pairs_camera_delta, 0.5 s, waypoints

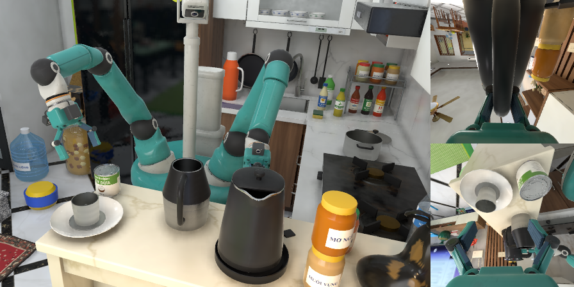R -367 24 978, 36 92 15, 51 -33 80, 96. L 102 98 884, -12 47 -87, 99 10 -8, 5. Camera 1531, 5 -91 -41

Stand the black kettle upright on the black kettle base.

R: position x=+0 y=+0 z=+1 | L: position x=+0 y=+4 z=+3 rotation rx=-1.3 ry=-0.1 rz=+0.1 grip=-5
